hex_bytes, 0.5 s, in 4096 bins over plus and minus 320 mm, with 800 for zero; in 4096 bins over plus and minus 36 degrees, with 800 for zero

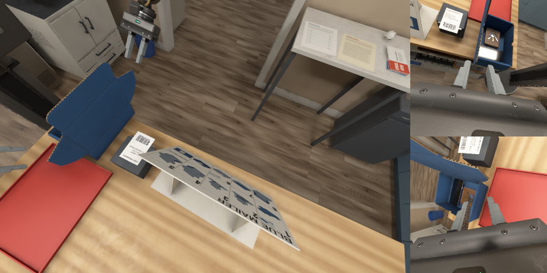R -460 463 139, 49 78 39, 10 39 -91, 36. L -219 435 501, -35 70 -62, -90 -9 42, 33. Base. Camera 677, 6 90 42, 100 -7 0

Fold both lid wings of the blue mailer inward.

89883D7F39AE7CF3C1AC8800800800800800800B36800800800
